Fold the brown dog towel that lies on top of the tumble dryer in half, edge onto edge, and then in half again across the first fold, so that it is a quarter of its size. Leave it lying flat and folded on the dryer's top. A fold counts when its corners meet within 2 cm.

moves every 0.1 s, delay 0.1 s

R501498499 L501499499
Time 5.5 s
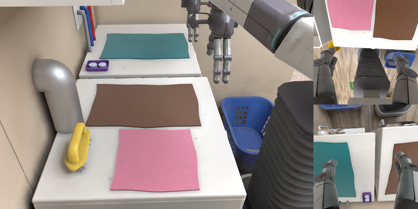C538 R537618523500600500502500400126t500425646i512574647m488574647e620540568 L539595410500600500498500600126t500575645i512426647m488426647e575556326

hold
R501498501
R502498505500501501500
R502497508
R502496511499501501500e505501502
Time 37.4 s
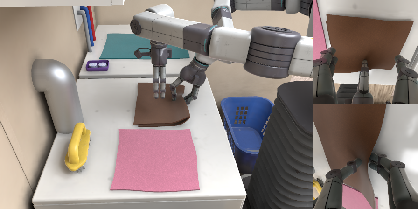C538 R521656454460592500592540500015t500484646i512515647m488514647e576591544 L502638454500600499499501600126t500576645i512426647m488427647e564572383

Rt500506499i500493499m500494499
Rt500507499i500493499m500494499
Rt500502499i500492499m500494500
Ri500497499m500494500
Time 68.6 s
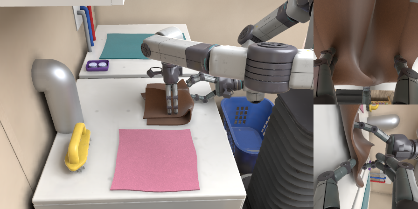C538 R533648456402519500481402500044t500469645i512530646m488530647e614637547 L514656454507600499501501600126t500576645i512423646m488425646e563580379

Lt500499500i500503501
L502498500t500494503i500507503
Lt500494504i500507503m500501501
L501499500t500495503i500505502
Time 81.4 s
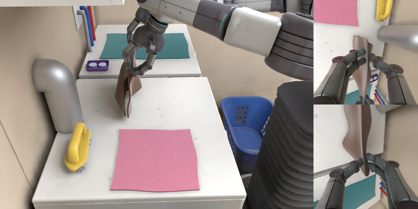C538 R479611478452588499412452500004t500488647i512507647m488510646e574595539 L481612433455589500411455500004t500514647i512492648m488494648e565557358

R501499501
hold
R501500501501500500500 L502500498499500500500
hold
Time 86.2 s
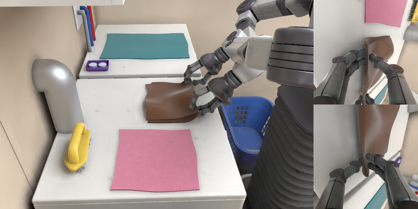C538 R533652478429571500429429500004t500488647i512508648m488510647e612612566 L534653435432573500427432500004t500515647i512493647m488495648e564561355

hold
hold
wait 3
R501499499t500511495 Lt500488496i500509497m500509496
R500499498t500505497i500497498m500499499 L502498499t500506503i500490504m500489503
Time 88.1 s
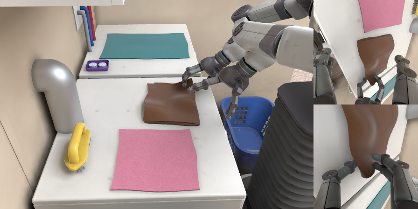C538 R532651468429571500429429500028t500477646i512522646m488522646e605619559 L543637425448584512418446519126t500576645i512421644m488422645e573551333

R502501479 L488490499496516490500m500503501
R500500480 L484490500496516491500i500502501
R500500484 L481491500496515492500
R500499488 L480492500496515493500
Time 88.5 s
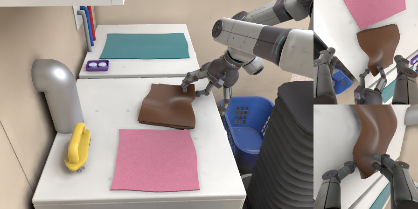C538 R532652459429571500429429500028t500477646i512522646m488522646e600623551 L537633425464592517418460542126t500575645i512426646m488426646e576552327

R500500492 L481493500496516493500
R501500495 L483494501496515493500
R501499498 L490496501497509496500
L498498500499504499500
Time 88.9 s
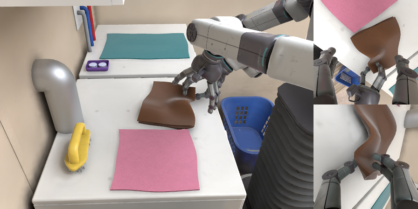C538 R531652456429571500429429500028t500477646i512522646m488522646e598625547 L529631425478596517426472561126t500575645i512426647m488426646e574555328

L501498499
hold
hold
L501499500
hold
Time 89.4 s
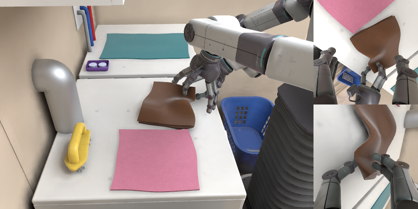C538 R531652456429571500429429500028t500477646i512522646m488522646e598625547 L529631425478596517427472562126t500575645i512426647m488426646e574556328

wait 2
R501499500t500503500i500498500m500497500 L498498500499503499500
R501500500t500505500i500495500m500495500 L494498500498506497500
R502501500t500505500 L490498500497510496500
R502501499t500505500i500495500m500495500 L488498501496513496500
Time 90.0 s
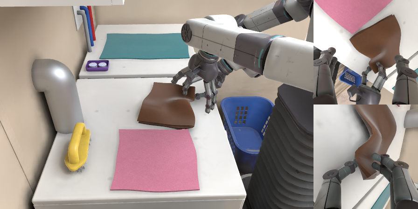C538 R531653457429571500429429500024t500479646i512520646m488520647e598625547 L528630425481597517429475566126t500575645i512426647m488426646e573557330

R502500499t500505500i500495500m500495500 L488498502496514495500
R503500500t500505500i500495500m500495500 L488498502496513495500
R503500500t500505500i500495500m500495500 L488498502496513495500
R503500500t500505500i500495500m500495500 L490498503496513496500e492503519
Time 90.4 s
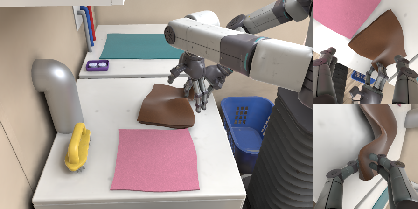C538 R532653456429571500429429500012t500485646i512514646m488515647e598626547 L522630426491599514442484580126t500575645i512426647m488426646e570559335

Rt500506500i500495500m500495500 L493498503497513497500e494501516
R502499501t500506500i500495500m500494500 L494498504497513497500
R501498504t500507499i500494499m500493499 L496499505497512497500
R501497507t500502499i500493499m500492499 L497500508497511498500
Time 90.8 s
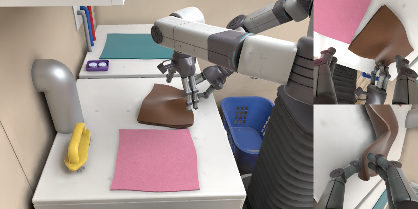C538 R532654457429571500429429500005t500489647i512511647m488512648e599626548 L518630428500600509458491591126t500575645i512426647m488426646e567560342

R501497513i500492499m500494498e505491512 L498501513498512499500
R502497517t500507497i500496498e508488516 L499502517498512499500
R502497522t500512496i500495497m500493497e511487519 L499504522497511498500
R502497524t500515495i500493496m500490496e514486521 L499505526497511498500
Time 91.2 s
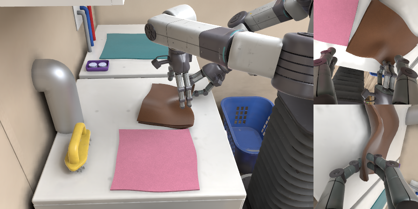C538 R533653462429571500429429500005t500487647i512508648m488510648e601623552 L517631433504600505475496597126t500575645i512426647m488426646e565562350

R502498525t500514494i500491496e515485521 L498507529498511499500
R501497525m500489495e516483520 L498506531499511500500
R501498522 L499507531499510500500
R502498518 L500506528499508500500
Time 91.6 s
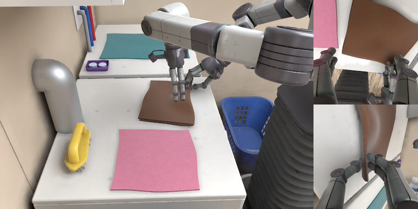C538 R533653473429571500429429500004t500489647i512510647m488510648e608616562 L516634445507600501491500600126t500575645i512426647m488426646e563565366

R502499514 L501505522500506500500
R501498510 L500502514500503501500
R500498504 L500500506500501501500
hold
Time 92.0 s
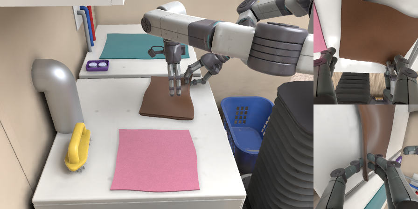C538 R533653480429571499429429500004t500489647i512510647m488510648e613611567 L516637456507600499501501600126t500575645i512426647m488426646e563568378

hold
hold
R501498499500501502500i500491496m500490495 L501505505500505500500
R500498499500503504500t500505497i500498498m500497497 L499512511500509500500
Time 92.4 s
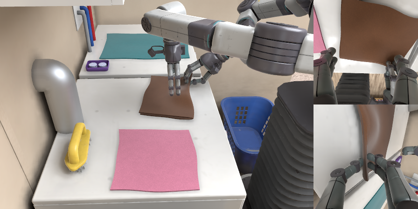C538 R533653480429571500429429500004t500489647i512510647m488510648e613611567 L515637456507600499501501600126t500575645i512426647m488426646e563568378

R500498500500504507500t500491498i500511499m500510498 L499518515500511500500
R500497500500504509500t500481499i500519500m500518499 L498520514500511500500
R501496499501504509500t500479500i500519500m500518500 L499522511500509501500
R501496498501505509500t500487500i500512500m500512500 L500522506501506501500
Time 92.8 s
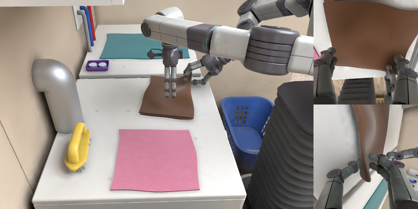C538 R533652480423564503436423503020t500481645i512518647m488519647e614614566 L515645462507600497516501599126t500575645i512426647m488426646e564574387

R502496497501505509500t500495500m500505500 L501520502
R502496497501505508500 L501518500500501500500
R502496498501505506500 L501514499
R504497497501505505500 L502510499
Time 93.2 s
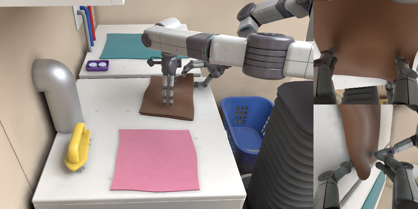C538 R533651480416554510447416506045t500468646i512530647m488530647e614618563 L514654464507600497522501598126t500575645i512426647m488426646e565579391

R505499494500504503500 L501504499
R505500491500504501500e491509489
R504500486500505499500
R503500481500505498500
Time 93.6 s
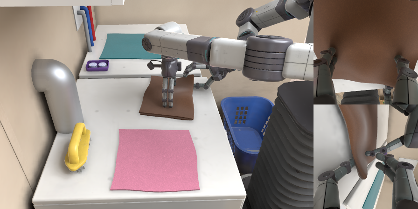C538 R534650478415550515451413509045t500468646i512530647m488530647e611623559 L514656464507600497522501598126t500575645i512426646m488426646e566581391

R501501475500503497500
R499501472499501496500 L501500498
R498501472499500496500
R497501474499500495500e484509476
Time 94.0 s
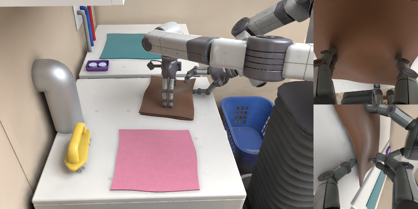C538 R534651468418554519448416512045t500468646i512530647m488530647e605631548 L514657464507600497522501598126t500575645i512426646m488426646e566581391

R494500480499500495500
R493500487499500496500
R492500493499499496500 Li500501501
R491499498499499496500 Lt500499501
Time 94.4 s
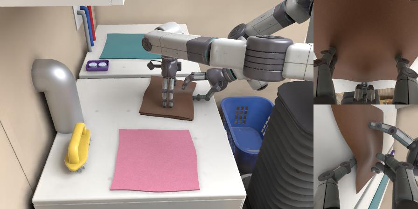C538 R531653459422560518441420514045t500468646i512530647m488530647e599634539 L514657464507600497522501598126t500576645i512426646m488426646e566581391

R492499501499500496500
R495499501
R498499500500500499500
hold
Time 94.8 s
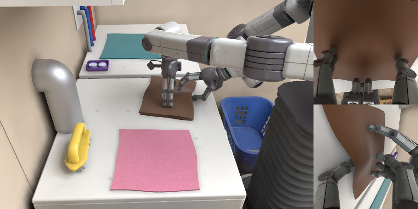C538 R528653460425564517438423514045t500468646i512530647m488530647e598633539 L514656464507600497522501598126t500575646i512426647m488426646e566581391

hold
Lt500499500
Li500501500
Rt500503500i500497500m500497500
R500499500500500501500t500506500i500495500m500495500
R500499501i500495500m500495500 Lt500499500
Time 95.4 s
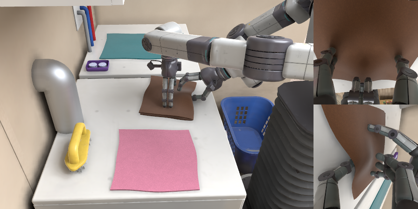C538 R528653460425564517438423514042t500470646i512529647m488529647e598633539 L514657464507600497522501598126t500575645i512426647m488426646e566581391

R501500501501500501500t500506500i500495500m500495500
R501501500t500506500i500495500m500495500 Li500501500
R502501500500500501500t500506500i500495500m500495500
R503501499500500502500t500506500i500495500m500495500
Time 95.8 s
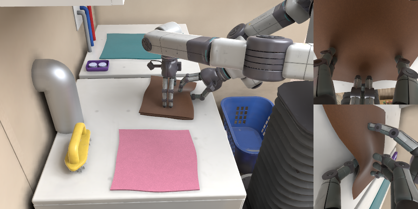C538 R528654460424563518439422514028t500477646i512523647m488522647e599633539 L514657464507600497522501598126t500575645i512426646m488426646e566581391

R503501499t500506500i500495500m500494500
R502501499t500506500i500495500m500494500
R503501499500500501500t500506500i500495500m500494500
R503501498501500502500t500506500i500495500m500494500 Lt500498501i500501501
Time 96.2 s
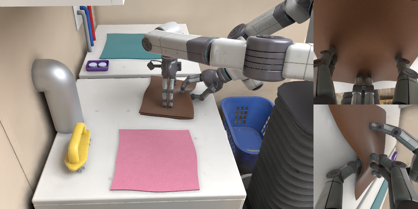C538 R529655460423562517440421514015t500485646i512517647m488516647e600634540 L514657464507600497522501598126t500575645i512426646m488426646e566581391

R503500499t500506500i500495500m500494500 L501499499
R503500499500500501500t500506500i500495500m500494500 L501497498
R503500499500500501500t500506500i500494500m500494500 L502494498i500502501
R503499498501500502500t500507499i500494500m500492499 L502491498t500499501
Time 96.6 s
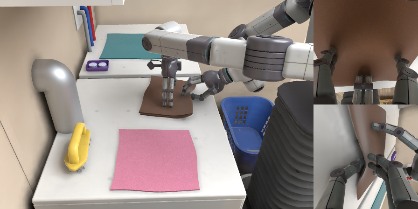C538 R530655460422560518442420513005t500490647i512511647m488512648e600634540 L514656464507600497522501598126t500575645i512426647m488426646e566580391

R503496498501500503500t500503498i500493499m500493498 L502489498i500501500
R502494499501500504500i500492499m500496498 L503490499t500501500i500499500
R502491499501500506500t500503498i500491498 L503491499
R503489499501500507500i500496498m500495498e497497501 L503492499
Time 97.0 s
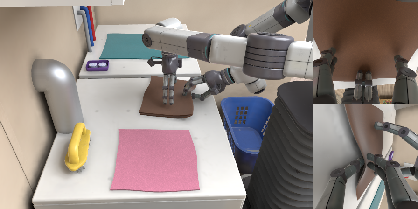C538 R530654460419556519446417512004t500489647i512508648m488510648e600634540 L515653464507600497522501598126t500575646i512426647m488426646e565578390

R503487499501500507500t500508497i500495497m500493497e496496501 L502493498
R502486499502500507500t500511496i500492496m500491497 L502495499
R502487499502500506500t500512495i500490496m500490496 L502497499
R502488499501500505500m500490496
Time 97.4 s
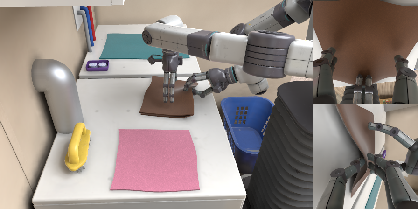C538 R531649460414547520454412510002t500490646i512509648m488509648e599633540 L515651464507600497522501598126t500575646i512426647m488426646e565577390

R501491499501500504500
R501493499
hold
R501498499500500501500
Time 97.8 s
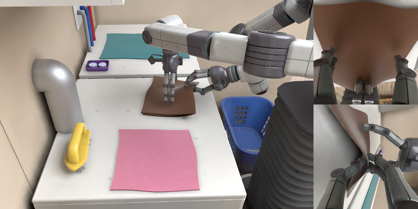C538 R531645460412543520458410509002t500491646i512509648m488509648e599633540 L515651464507600497522501598126t500575646i512426647m488426646e565577389

hold
hold
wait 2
L503503499
L505508499
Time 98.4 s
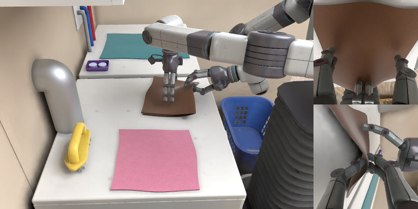C538 R531646460412542520459409509002t500491646i512509648m488509648e599633540 L515651464507600497522501598126t500575646i512426647m488426646e565577389

L504511498
L501510498
L500508498
L501505499
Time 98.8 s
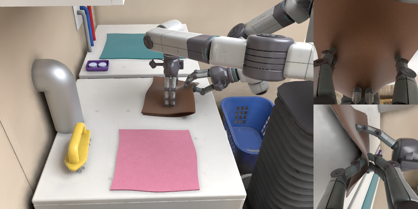C538 R531646460412542520459409509002t500491646i512509648m488509648e599633540 L516655464507600497522501598126t500575646i512426647m488426646e565579389

L502504499
L501504499
R501498499 Lm500500501
hold
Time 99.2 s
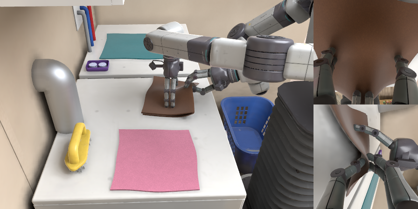C538 R531646460412542520459409509002t500490646i512508648m488509648e599633540 L516656464507600497522501598126t500575646i512425647m488426646e565580390

Lt500500499i500501499
hold
Lt500498500i500504500m500503500
Lt500492500i500508500m500509500
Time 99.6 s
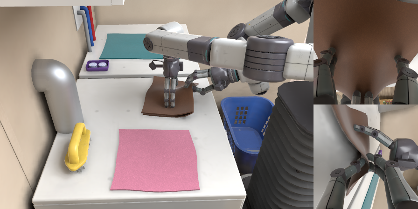C538 R531646460412542520459409509002t500490646i512508648m488509648e599633540 L516656464507600497522501598126t500575645i512426646m488426647e565580390

Lt500487501i500513501m500512500
Lt500487501i500513501m500513501
Lt500488501i500513501m500514501
Lt500490501i500513501m500514501
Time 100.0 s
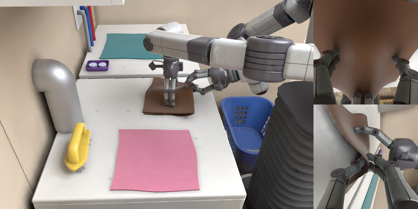C538 R531646460412542520459409509001t500490646i512508648m488509648e599633540 L516657464507600497522501598116t500567645i512436646m488433646e565580390

Lt500491500i500513500m500514500
Lt500492501i500512500m500514501
Lt500491501i500512500m500514501
Lt500490501i500511501m500514501
